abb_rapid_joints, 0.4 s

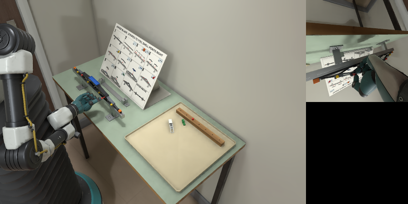R joints -44 9 104 -117 -34 4, 256 -317 109, 57 -78 26, 73 34 -59, 0, tips 18 35 107, 19 54 107, 7 44 64, -9 41 58, -20 38 54. Torso joints 451. Base. Camera -586 -714 916, 72 13 -68, 17 -98 0
MoveAbsJ [-44.1,9.3,103.9,-116.8,-33.6,4.2], vmax, fine, tool0;
g_MoveTo 0.0;
Set_thumb [17.9,34.9,107.0];
Set_index [19.4,53.7,106.8];
Set_middle [6.9,44.0,64.4];
Set_ring [-9.4,40.9,57.7];
Set_little [-20.2,38.2,53.8];
Set_torso [450.7];
Set_base [0.0,0.0,0.0];

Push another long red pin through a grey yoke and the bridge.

MoveAbsJ [-43.6,9.6,102.8,-119.9,-34.8,6.8], vmax, fine, tool0;
Set_thumb [18.7,41.4,103.2];
Set_index [20.1,49.2,104.5];
Set_middle [6.9,44.0,64.3];
Set_ring [-9.6,40.2,57.9];
Set_little [-19.6,38.1,54.1];
Set_base [0.1,0.1,0.0];
